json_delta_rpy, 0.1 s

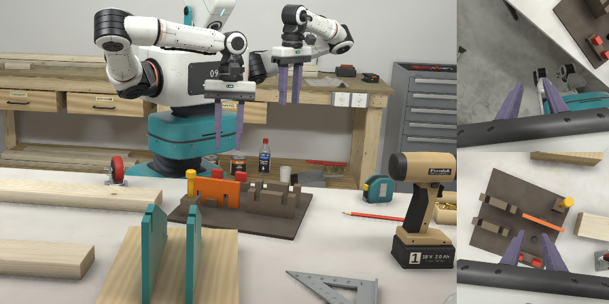R 395 -157 167, 12 -11 -99, -69 -72 0, 40. L 272 194 229, 0 0 -100, 0 -100 0, 46. Base. Camera 1453 -1070 553, -73 63 -28, 65 76 3

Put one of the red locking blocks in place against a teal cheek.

{"right": {"position": {"x": -17.3, "y": 22.1, "z": -2.2}, "rotation": {"roll": 1.6, "pitch": 1.7, "yaw": -0.2}}}
